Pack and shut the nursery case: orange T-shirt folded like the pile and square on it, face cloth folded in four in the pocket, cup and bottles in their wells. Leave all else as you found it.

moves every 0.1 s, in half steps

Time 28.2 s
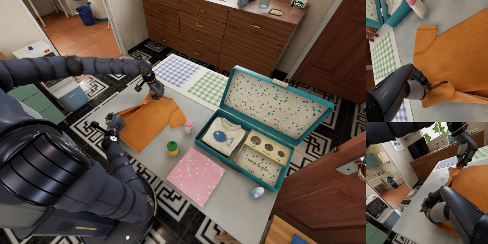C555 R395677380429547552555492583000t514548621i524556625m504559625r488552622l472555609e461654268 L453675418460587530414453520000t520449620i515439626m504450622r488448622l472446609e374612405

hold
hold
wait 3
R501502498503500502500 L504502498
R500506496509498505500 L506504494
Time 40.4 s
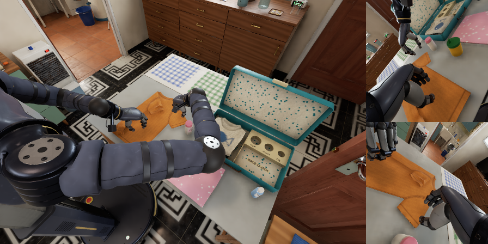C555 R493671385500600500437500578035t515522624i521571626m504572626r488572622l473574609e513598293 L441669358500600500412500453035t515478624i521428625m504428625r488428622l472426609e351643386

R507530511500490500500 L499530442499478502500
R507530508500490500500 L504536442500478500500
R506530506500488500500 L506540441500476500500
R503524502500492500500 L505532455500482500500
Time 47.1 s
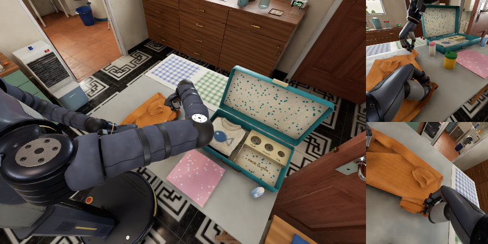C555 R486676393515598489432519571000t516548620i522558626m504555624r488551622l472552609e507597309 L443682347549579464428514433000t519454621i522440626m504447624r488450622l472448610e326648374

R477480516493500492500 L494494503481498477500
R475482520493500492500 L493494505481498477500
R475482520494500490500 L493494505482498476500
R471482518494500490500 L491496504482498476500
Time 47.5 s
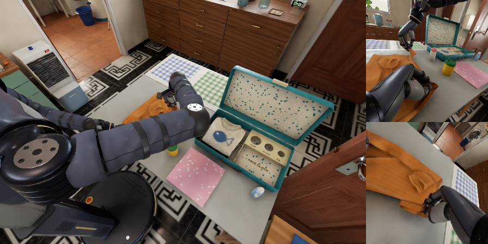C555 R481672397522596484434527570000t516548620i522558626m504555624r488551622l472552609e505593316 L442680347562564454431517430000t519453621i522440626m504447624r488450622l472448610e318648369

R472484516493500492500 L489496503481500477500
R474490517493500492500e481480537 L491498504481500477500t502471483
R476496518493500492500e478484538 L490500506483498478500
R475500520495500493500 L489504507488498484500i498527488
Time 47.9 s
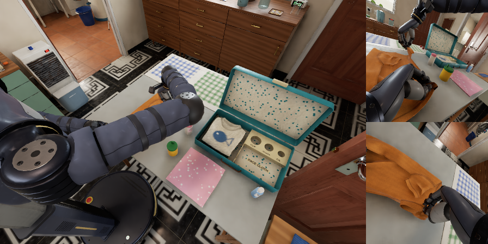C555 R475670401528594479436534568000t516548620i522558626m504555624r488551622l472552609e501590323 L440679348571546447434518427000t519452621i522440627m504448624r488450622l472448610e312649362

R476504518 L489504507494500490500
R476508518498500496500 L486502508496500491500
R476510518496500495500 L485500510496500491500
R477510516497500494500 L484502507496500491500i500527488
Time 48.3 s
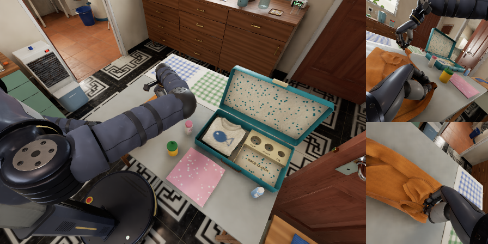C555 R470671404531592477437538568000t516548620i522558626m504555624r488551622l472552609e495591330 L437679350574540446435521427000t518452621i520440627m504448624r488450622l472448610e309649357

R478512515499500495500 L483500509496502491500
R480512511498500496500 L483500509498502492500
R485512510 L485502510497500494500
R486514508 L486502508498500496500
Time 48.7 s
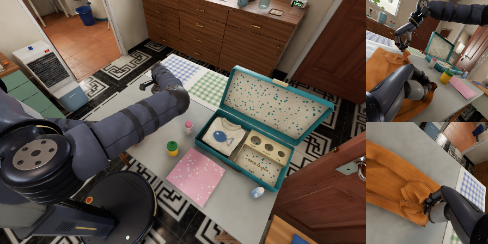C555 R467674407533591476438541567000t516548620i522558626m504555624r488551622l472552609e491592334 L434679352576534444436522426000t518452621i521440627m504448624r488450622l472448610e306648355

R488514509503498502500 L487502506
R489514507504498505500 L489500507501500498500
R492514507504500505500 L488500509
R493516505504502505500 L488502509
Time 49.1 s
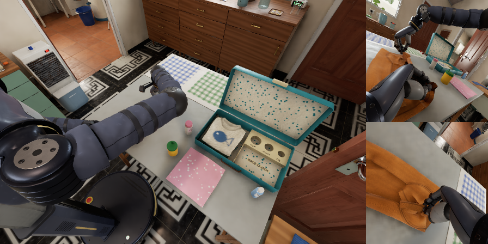C555 R464677409531593478437537568000t516548620i522558626m504555624r488551622l472552609e489595335 L431679354576534445436523427000t518452621i521440627m504448624r488450622l472448610e304647355

R494518503504500505500 L489500507
R495518501504500505500 L487500506503502499500
R496516500502500504500 L490500506
hold
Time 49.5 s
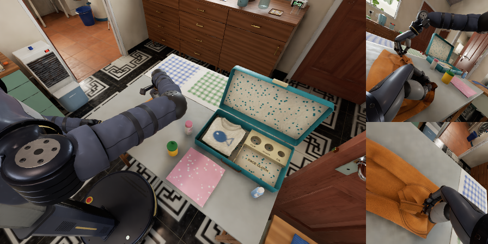C555 R463681409528594480436534569000t516548620i522558626m504555624r488551622l472552609e489598334 L429679355576534444435524428000t518452621i521440627m504448624r488450622l472448610e302646356

hold
L500500500
hold
R500500500
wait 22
R499500502507500508500 L494498503
R498500503512500516500 L490494506
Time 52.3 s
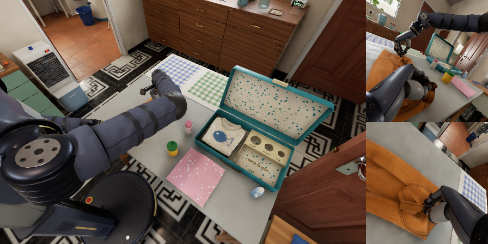C555 R463681409526595482435531569000t516548620i522558626m504555624r488551622l472552609e489599333 L428679355576534444436524428000t518452621i521440627m504448624r488450622l472448610e302646356

R498502503514500520500 L491494508
R498502503514500520500e516516477 L492494507
R498500503514500520500 L493496505
R496500502514500520500t504526485 L494498503
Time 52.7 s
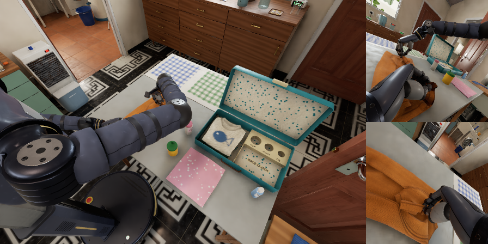C555 R462681411512599492432514572000t516548620i522558626m504555624r488551622l472552609e493602328 L426678357576534444435524428000t518452621i521440627m504448624r488450622l472448610e300644358

R497502501516500521500t503518491i498481492m500493497r500501500l500502500 L495500504t500481490i499521492m500505498r500498500l500498500
R500504500516500523500t501500500i499493497m500500499r500507500l500505500 L495500504t498499499i500510496m500498500r500493500l500495500
R500504500517500526500t500486504i499502499m500505501r500511500l502507500 L496500502t497515503i501499499m500490502r500491499l501490500
R500502500518500524500t500485504m500504501r500508500l500506500 L497500501t497514503i501502498m500493501r500493500l500494500
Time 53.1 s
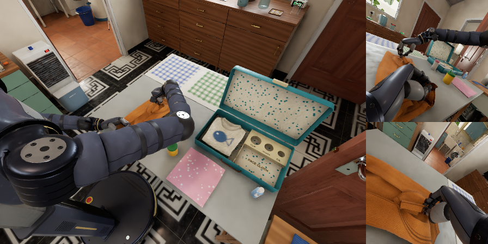C555 R461682411495600504431494572000t515545621i521558626m504557625r488557622l472557609e495610321 L425678358576534444435524428000t517456622i521441626m504444624r488444621l472443610e299644358

R499502502518500524500t500479504i500507500m500509501r500509500l500506500 L497500501t497522503i500492499m500487501r500491500l498488500
R501502503518500524500t500491501i500504500m500504500r500503500l499506500 L496500502t499508501i500497500m500497500r500495500l500495500
R495502504512500519500t500495500i500505500m500505500r500505500l500508500 L493500505501500503500t500507500i500492500m500494500r500491500l501492500
R490502506507500511500 L492498507502500504500t500501500i500497501m500498500r500495500
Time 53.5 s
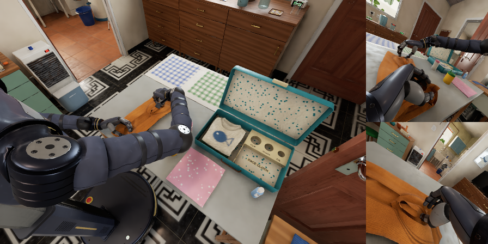C555 R460682412480597515433475570020t515528625i521563625m504564625r487564622l472563609e493618315 L425678358576535444435524428022t515472625i521436625m504435625r488437621l472434610e298643358

R481500510506500506500l500504500 L491496508502500504500t500503500i500496500m500496500r500495500l500495500
R478502510506500506500t500499500i500502500m500501500r500502500l500502500 L488494509504500505500i500497500m500497500r500497500
R479500513505500507500i500501500 L487494511504500505500i500498500
R480502511503500506500t500498500i500501500m500501500l500501500 L487494511504500505500t500502500i500498500l500498500
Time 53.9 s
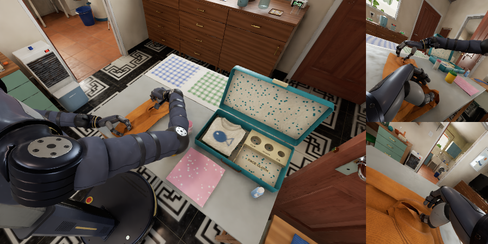C555 R455682415473594520435468569024t515528624i521566625m504566626r487567622l472569609e490621316 L422677360574539445435524428029t515475625i521431625m504431625r487430621l473429610e296640361

R480502511504500505500m500501500l500501500e488506509 L487492511502500504500m500499500r500499500
R481500512506500506500e489506507 L485488510504500505500m500499500r500499500
R480500511 L484486512512500511500
R480500511 L486482513518502517500t500501500i500499500m500499500r500499500l500499500
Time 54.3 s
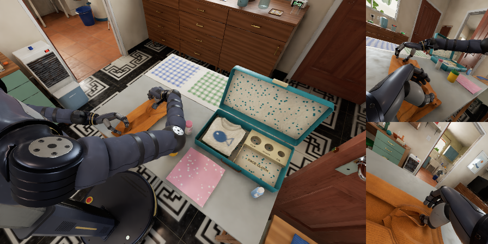C555 R451682417470593522436463568026t515526624i521567625m504567626r487567622l472569609e488623318 L419675362573544447434524429031t515476625i521430625m504430625r487429621l473428610e293636366

R480500514 L488478514520504521500
R482500515 L488474514520504521500t500501500i500499500m500499500r500499500
R483500513 L487470515520504521500e503440583
R485498510 L487470518520504521500t500501500i500499500m500499500r500499500l500499500e508436581
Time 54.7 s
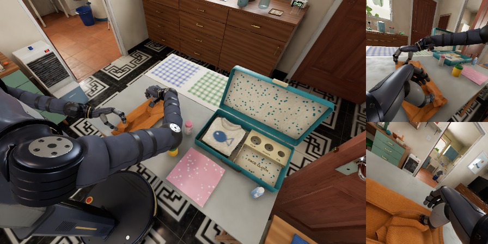C555 R447683420470593522436463568026t515526624i521567625m504567626r487567622l472570609e485623321 L416670366562564454428523435033t515477625i521429625m504429625r487428621l473427610e292625381

R489496507 L486472520520504521500e509440568
R494496503i500501500m500501500r500501500l500501500 L486474517520504521500e510448554
R497492498495504497500 L488478516520506521500
R496484495491510492500t500499500i500502500m500501500r500502500l500501500 L490480517520506521500
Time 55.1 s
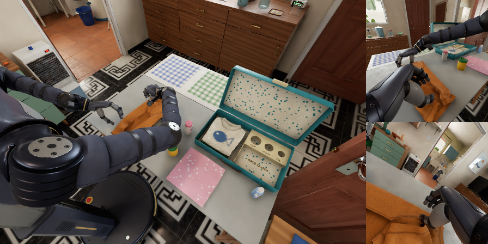C555 R445682421471593521437465569026t515526624i521568625m504568626r487568622l472570609e485622322 L412665370550579463423521440035t514478624i521428625m504428625r487428622l473426610e294614394

R495476493490512490500i500501500 L490480517520506521500
R495470488489512491500t500498500i500501500m500501500l500501500 L490482517519506523500
R499462486489510491500t500499500e539436504 L491482520519506523500
R505456484489510491500t500499500i500501500m500502500r500501500l500502500 L491484523519506523500
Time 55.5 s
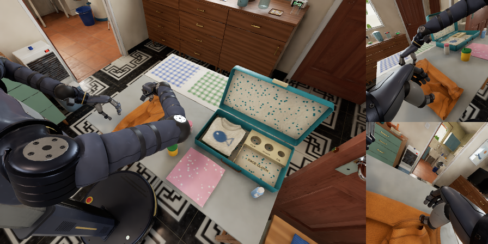C555 R445675419480597516441475577029t515525624i521569625m504569626r487570622l472571609e493612322 L409662375534590474417516447035t514478624i521428625m504428625r487428622l473426610e297607400

R506452482489512491500t500499500 L494486522519506523500
R506454482491512492500 L498486520518504520500
R504468489493506496500 L498490511512502511500
R501488494497502498500
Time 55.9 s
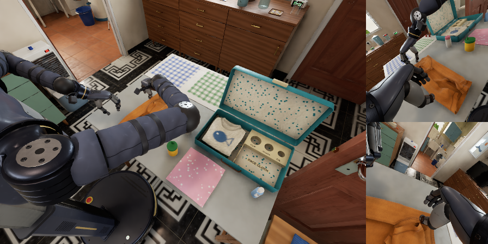C555 R446667415486598511445483582031t515524624i521570625m504570626r487570622l472572609e499598323 L408659379521597485414511451035t514478624i521428625m504428625r487428622l473426610e301605404

hold
hold
R513500461497510498500i500501500 L496502502502498504500
R526500418493518496500t500499500r500501500l500501500 L492504502503496506500
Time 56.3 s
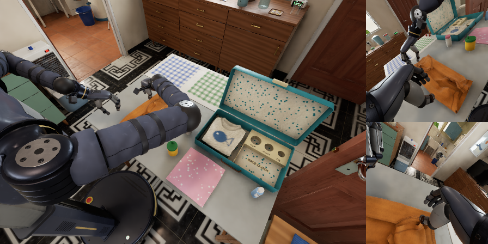C555 R447667412487599510448485584031t515524624i521570625m504570626r487570622l472572609e501596321 L407660380520597486414510450035t514478624i521428625m504428625r487428622l473426610e301605404

R534496402494522494500 L491504499505494507500
R530496404494524494500i500501500m500501500 L493504500505494507500
R528498412491524495500t500499500 L493506500504494509500
R521498420491524495500t500499500r500501500l500501500 L494510499504492509500
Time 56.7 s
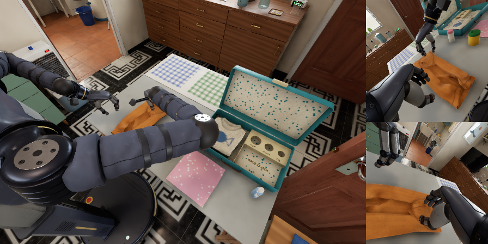C555 R453666394492599508460490591032t515523624i521571625m504571626r487571622l472573609e510593305 L406661380516598489415508447035t514478624i521428625m504428625r487428622l473426610e303606404

R513498426492522493500 L495510497505492507500e518510506
R505498431492522493500t500499500i500501500m500501500 L495510497507494508500
R496498440491524495500 L496512495507494508500
R487498451491522495500 L497514494505494507500
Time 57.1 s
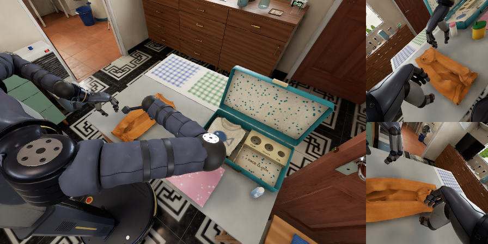C555 R456665376498600503479497598035t515522624i521572625m504572626r487572622l472574609e513597293 L404663380509599494418504443035t514478624i521428625m504428625r487428622l473426610e307609405

R478502457495518497500 L498514492
R475506460499516502500 L498514492
R473508459501516503500e496522484 L500518488
R472512461501514503500 L503518488
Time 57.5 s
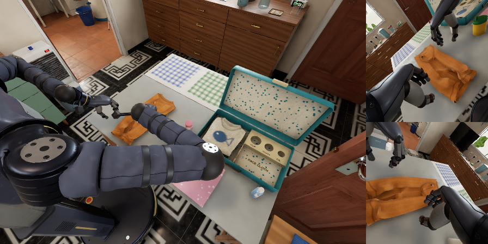C555 R451666367498600501492499600035t515522624i521572625m504572626r487572622l472574609e512601289 L404667378508600495419503442035t514478624i521428625m504428625r487428622l473426610e309612404

R470516464501514503500 L503520488
R469520466502514504500 L503522488
R465524468502514504500 L504522486
R463526472501514503500 L504522481
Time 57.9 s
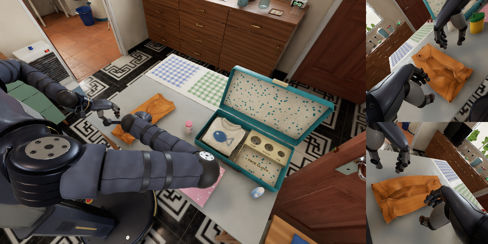C555 R444670360496600503503497600035t515522624i521572625m504572626r487572622l472574609e510609286 L404671375508600495419503442035t514478624i521428625m504428625r487428622l473426610e310616403

R458526476501514503500 L505522480
R452526479501514505500e471546513 L506526478
R444526486501514505500 L506528478
R441524491501514503500 L507526476
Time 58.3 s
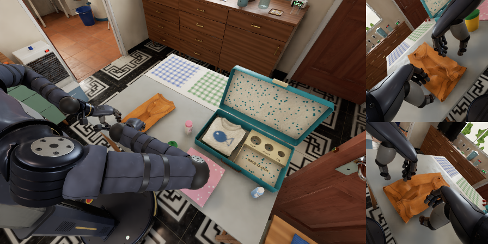C555 R435675356493600504512496599035t515522624i521572625m504572626r487572622l472574609e504620288 L406676371508600495419503442035t514478624i521428625m504428625r487428622l473426610e313622401

R459516495 L504516486
R485506498
R500500500500500500500
hold
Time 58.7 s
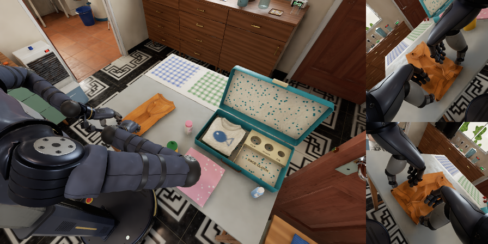C555 R428678355493600505518496598035t515522624i521572625m504572626r487572622l472574609e500625291 L406679369508600495419503442035t514478624i521428625m504428625r487428622l473426610e314624400

R500502500 L500502500
R497512501 L500508500
R495522501502500501500 L502516501
R496524502 L502518501498500499500
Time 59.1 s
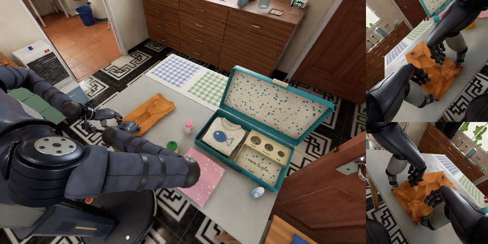C555 R428680355493600505518496598035t515522624i521572625m504572626r487572622l472574609e499626290 L406681369508600495419503442035t514478624i521428625m504428625r487428622l473426610e314624399

R497520501501500503500 L501518498e498500499
R498518499501500503500 L498516499499500497500e497498501
R498518499501500503500 L498514499499500497500
R500516500 L497512501
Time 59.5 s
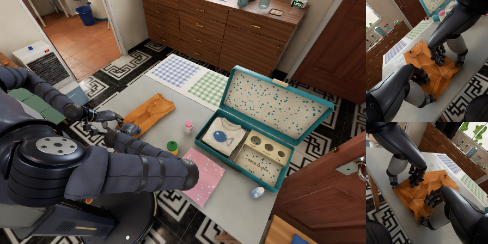C555 R427685355491599506518496598035t515522624i521572625m504572626r487572622l472574609e498627289 L406684368509599494419504442035t514478624i521428625m504428625r487428622l473426610e313624399

R503512499 L497512501
R503512499 L500512500
R501512498e500500500 L500510500
Re501498503 L500506500
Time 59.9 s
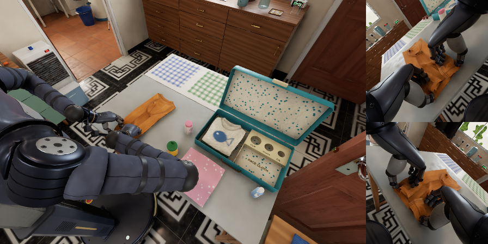C555 R427686355490599506517495598035t515522624i521572625m504572625r487572622l472574609e498628288 L406686368509599494419504442034t514478624i521428625m504428625r487428622l473426610e313625398

Rt500499500m501501500 Lt501501500
hold
Lm500499500
Rt500500501i500498500m500499500r500498500l500498500 Lt501499500i500502500m500501500r500502500
R503510499t500505499i500496499r500495500l500495500 Lt501495499i500503500r500506500l500506500
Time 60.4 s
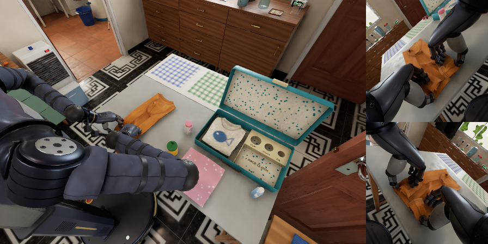C555 R427686355490599506517496598034t515522624i521571625m504572625r487571622l472573609e498627289 L406686368509599494419504442033t515477624i521429625m504429625r487429622l473426610e313625398

Rt501517496i500491498m500496499 L501502503t501487497i500506498m500503499
R503510502t502530490i499485496m500492498r500496500l501496500 L502502504t502475493i499512497m500507499r500504500
Rt503535485i499481494m500490497 L502502504t503468487i499517495m500510497r500502500
R502504501500500500500t503525489i499484495m500491498r500497500l500497500 Lt503473487i499516495m500510497r500503500l500502500
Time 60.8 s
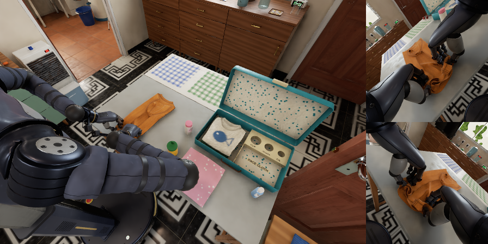C555 R428687356490599506517495598002t517546618i520561623m504565622r487566622l473568609e498627289 L406687369509599494419504442000t516454618i520440623m504437623r487434621l473432610e313625398

Rt502517492i500486495m500492499r500496500l500496500 L502500501t502483492i500512496m500508498r500504500l500504500
Rt502517492i500484495m500492499r500495500l500495500 L503500502i500513496r500504500l500505500
R503504499t502516492i500484495r500495500l500496500 Lt503488495m500504500r500504500l500505500
Rt501513495i499486496l500496500 L501500503t502492497i499513496r500504500l500504500
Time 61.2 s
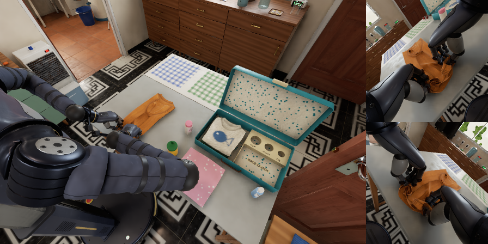C555 R428687356490599507517495598001t517546619i521561624m504563624r487561622l472563609e498627289 L407687369509599494419504442000t516451617i521439624m504441623r487439622l473438610e313625398

Rt500509497i499488497m500494499r500497500 Lt501497500i499510498m500502501r500504500l500503500
Rt500508497i499489497r500497500l500497500 Lt501500501i499509498m500501501r500503500l500503499
Rt500507498 Lt501501501i500508498r500503500
R503506499t501513494i500486495m500493498r500498499l500498500 Lt501496499i499510497m500502500l500502500
R502506501t501516493i500485495m500492498 L502502501t501494498i499511496m500503499
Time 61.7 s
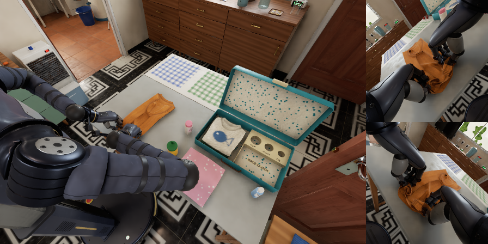C555 R428687356490599507517495598001t517544620i520560625m504561624r487557622l472559609e498627289 L407687370509599494419504442000t516453619i521440625m504442624r487444622l473441609e313624398

Rt502522489i500482493m501491497r500499500 L501502503t502487495i499514495m501504499r500501500l500501500
Rt503525486i499480491m501490496r500499500l500499500 Lt504479489i499519492m501507497l500501500
Rt503526485i499479491m501489496r500498500 Lr500501500l500501500
R502506501l500499500 Lt504479489i499521492m500508497r500502500l500502500
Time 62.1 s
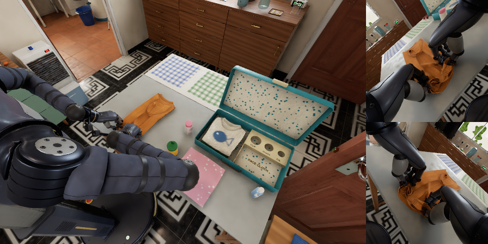C555 R428687356491599507517495598001t518545620i522560625m505561625r487556622l472558609e498627289 L407687370509599494419504442000t515451619i520439625m504443624r487445622l473442609e313624399

Rl500499500 Lt504478487i499522491
Rt501526485i495479491m500488495r500499500l500498500 Lt504477486i499523490m500509496
R499508502 Lt505476486i500524490m501509496r500501500l500501500
Rt501527485 Lr500501500l500501500
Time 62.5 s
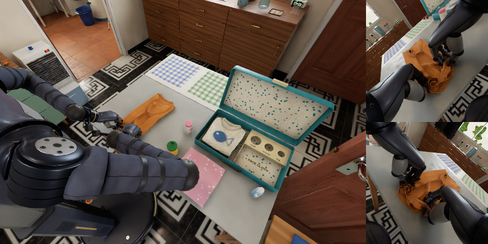C555 R428687357491599507517495598000t519545621i526560625m505560625r487555622l472556609e498627289 L407687370509599494419504442000t514451619i518439626m503444624r487446622l473444609e313624399

Ri494479491r500499500
Lm500510496r500501500l500501500
Ri494478491 Li492519492m500510496r500501500l500501500
hold
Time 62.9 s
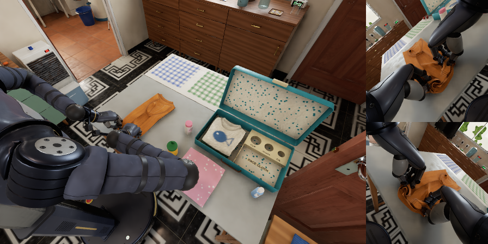C555 R428687357491599507517495598000t517545621i521560626m504560625r487554622l472556609e498627289 L407687370509599494419504442000t516449619i526444625m503444624r487447622l473445609e313624399

Ri499477490 Lt504477486i493520491m501510496r500501500l500501500
Rr500499500 Li496521490r500501500l500501500
Rt504527484l500499500
Ri504477490m500488495 Lt505476486r500501500l500501500
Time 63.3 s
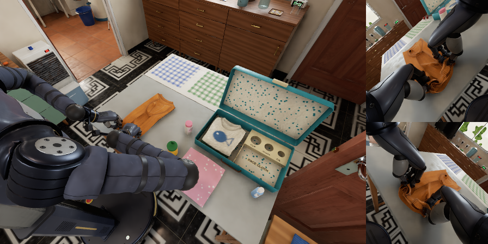C555 R428687357490599507517495598000t516545621i516560625m504560625r487553622l472556609e498627289 L407687370509599494419504442000t513449619i522443625m503444625r487448622l473447609e313624399

Li498522490
Lm502511495
Lr500501500l500501500
Rt504528484 Li499524489
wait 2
